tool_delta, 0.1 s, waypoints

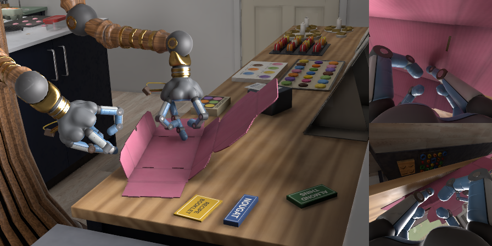R -225 554 1352, 62 73 27, 67 -68 31, 14, tips 0 0 179, 34 0 132, 0 34 133, -34 0 132. L -31 592 1527, 0 96 -28, -67 21 71, 12, tips 0 -3 177, 35 0 132, 0 -35 132, -34 0 132. Base. Camera 1411, -2 34 94, 100 5 0

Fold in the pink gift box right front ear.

R459487489501505495501t500499500i500500500m500500500r500500501 L500508514498500501528t500528512i499501501m500500500r500500500 B500500500
